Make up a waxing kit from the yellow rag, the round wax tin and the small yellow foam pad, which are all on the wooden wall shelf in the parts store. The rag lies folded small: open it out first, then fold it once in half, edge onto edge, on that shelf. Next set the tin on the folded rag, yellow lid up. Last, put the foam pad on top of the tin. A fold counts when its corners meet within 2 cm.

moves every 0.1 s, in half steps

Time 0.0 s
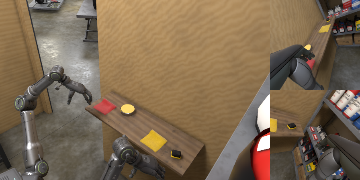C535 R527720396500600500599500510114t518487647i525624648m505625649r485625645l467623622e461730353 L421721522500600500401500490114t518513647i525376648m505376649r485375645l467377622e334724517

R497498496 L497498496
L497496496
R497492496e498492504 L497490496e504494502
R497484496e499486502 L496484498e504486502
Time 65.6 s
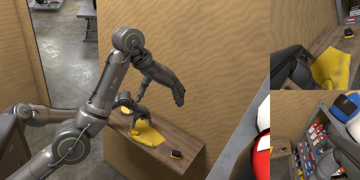C535 R527605396500600500599500510114t518487647i525624648m505625649r485625645l467623622e461615353 L526743501504600492406500465073t518506648i518382650m507448589r488452578l475454571e429736506

hold
hold
L504516502503500506500
L511534501506500514500
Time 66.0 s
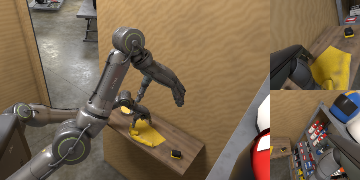C535 R527605396500600500599500510114t518487647i525624648m505625649r485625645l467623622e461615353 L527744502502600492406499465073t518506648i518382650m507448589r488452578l475454571e429736506

L517550502508500518500
L518554501508500518500
L513550500507500513500
L505544498
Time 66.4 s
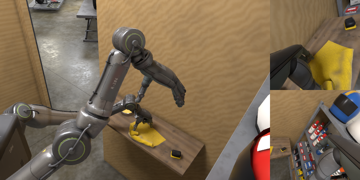C535 R528605396500600500599500510114t518487647i525624648m505625649r485625645l467623622e461615353 L529753502493600496407492464073t518506648i518382650m507448589r488452578l475454571e433737500

L500538500
L493534496
L478524477
L461514454t500497500i500502500
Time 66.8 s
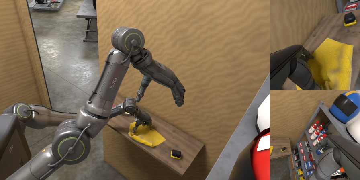C535 R527605396500600500599500510114t518487647i525624648m505625649r485625645l467623622e461615353 L529757502493600497407492464074t518506648i517381649m507448589r488452578l475454571e432740498

L440510429t500493501i501507502m500500497r500500498l500499498
L426508415496500503500t500490501i501513503m500500496r500500496l501500497
L416506407492500502500t500494501i501511503m500500496l501500497
L412506405488500501500t500499500i501508501m500500496r500500497l501499497
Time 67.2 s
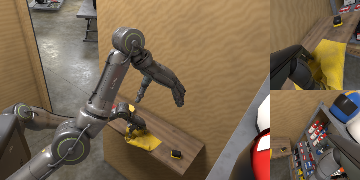C535 R527605395500600500599500510114t518487647i525624648m505625649r485625645l467623622e461615353 L518757489495600496407494464063t518497649i517383650m507448584r488452575l475453568e427748495

L418508415486500501500t500502500i501504501m500500496r500500497l500500497
L431508429486500501500t500509499i501498499m500500505r500500502l500500502
L453506452r500499504l500500502
L474506472i502501500r500499504l500500502
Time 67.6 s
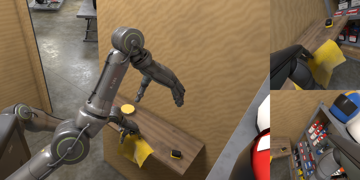C535 R527605396500600500599500510114t518487647i525624648m505625649r485625645l467623622e461615353 L508758479497600491407494464073t518505649i517379648m507448588r488452576l475453568e421755492

Lr500500503l500500502
Li502505502
Ll500500502
L498504499i502507502
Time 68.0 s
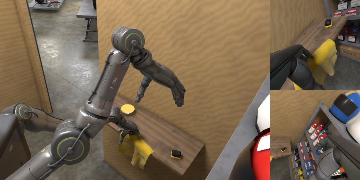C535 R527605396500600500599500510114t518487647i525624648m505625649r485625645l467623622e461615353 L508758478497599490407494464075t518506648i517379648m507448588r488452579l474453571e421756491

L515506515505502507500i502507502
L535506537512502511500i502508502
L554506561520502513500i501506501
L565508578522502514500i499501500
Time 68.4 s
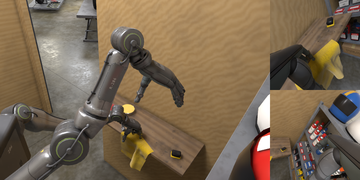C535 R527605395500600500599500510114t518487647i525624648m505625649r485625645l467623622e461615353 L513757484494600497407493465069t518506648i520390651m507448588r488452579l474453571e424753491

L573510589520500513500i498496499
L574510594515500510500i498494499
L571510595i498493499
L571510595i499493499
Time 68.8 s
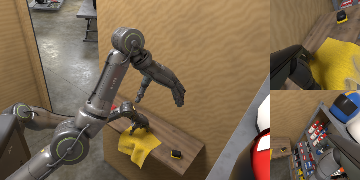C535 R527605396500600500599500510114t518487647i525624648m505625649r485625645l467623622e461615354 L524757496491599504407493465071t518506648i518387650m507448588r488452579l474453571e431745494

L571510595i500494499
L570510594i500495499
L563510586i500496499
L553504574i501498499
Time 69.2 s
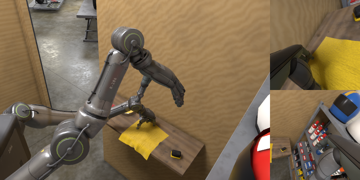C535 R527605396500600500599500510114t518487647i525624648m505625649r485625645l467623622e461615354 L536757512490599505407492465073t518506648i517382649m507448588r488452579l474453571e438735497

L535482548501500503500t500496500i501504500
L519458528502504501500t500492500i501508500
L511446513504516500500t500490500i500510500
L510446503506528497500t500490500i500510500
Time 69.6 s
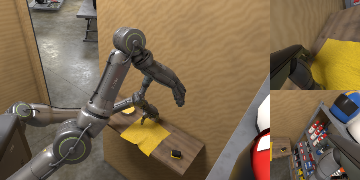C535 R528606396500600500599500510114t518487647i525624648m505625649r485625645l467623622e461615353 L541753518490599506405492469059t518497648i518392649m507448588r488452579l474453571e441728499

L512460499509538496500t500490500i500510500
L513470500510542494500t500490500i500510500
L515478501511544492500t500491500i500511500
L515480501511544492500t500493500i500505500
